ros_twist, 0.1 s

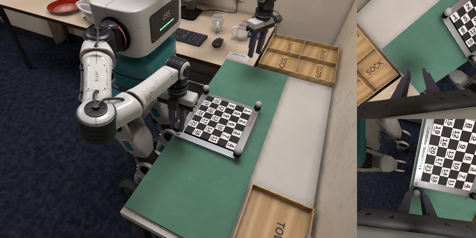R 289 -196 86, 0 -1 -100, 100 4 0, 26. L 424 326 147, 0 0 -100, -49 -87 0, 40. Base. Camera 586 -760 788, -32 62 -72, 89 45 -1

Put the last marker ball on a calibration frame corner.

right_twist: {linear: {x: -0.012, y: 0.041, z: -0.056}, angular: {x: 0.01, y: 0.01, z: 0.11}}
right_gripper: {position: 0.021}
left_twist: {linear: {x: 0.000, y: 0.000, z: 0.000}, angular: {x: 0.00, y: 0.00, z: 0.00}}
left_gripper: {position: 0.040}
cmd_vel: {linear: {x: 0.000, y: 0.000}, angular: {z: 0.00}}
